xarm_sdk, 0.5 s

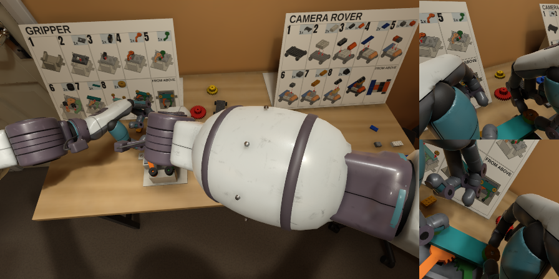R 745 -139 72, 0 0 -100, 100 1 0, 9, tips 23 37 132, 27 77 134, 9 56 78. L 760 -57 98, 6 -58 -81, -97 17 -19, 19, tips 24 -30 133, 26 -84 135, 9 -54 93. Base. Camera 456 -234 601, 49 1 -87, 3 -100 0
right.set_servo_cartesian([744.8, -138.7, 71.9, 179.8, 0.1, 90.8])
right.set_gripper_position(63)
right.move_thumb(22.5, 37.2, 132.5)
right.move_index(27.2, 76.5, 134.1)
right.move_middle(9.0, 56.3, 78.4)
left.set_servo_cartesian([760.2, -56.9, 98.2, -166.6, -33.7, -107.7])
left.set_gripper_position(136)
left.move_thumb(24.0, -29.8, 133.0)
left.move_index(25.7, -84.0, 135.1)
left.move_middle(8.9, -54.3, 92.7)
base.move(0.0, 0.0, 0.0)

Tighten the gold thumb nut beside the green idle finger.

right.set_servo_cartesian([745.0, -137.7, 70.9, 180.0, 0.2, 90.2])
right.set_gripper_position(80)
right.move_thumb(22.3, 35.4, 133.0)
right.move_index(27.3, 77.7, 134.4)
right.move_middle(9.0, 56.3, 78.3)
left.set_servo_cartesian([760.6, -56.7, 98.0, -166.6, -33.7, -107.7])
left.set_gripper_position(137)
left.move_thumb(24.0, -30.8, 133.0)
left.move_index(25.7, -85.5, 135.1)
left.move_middle(9.0, -54.2, 92.7)
base.move(-0.1, 0.1, 0.0)
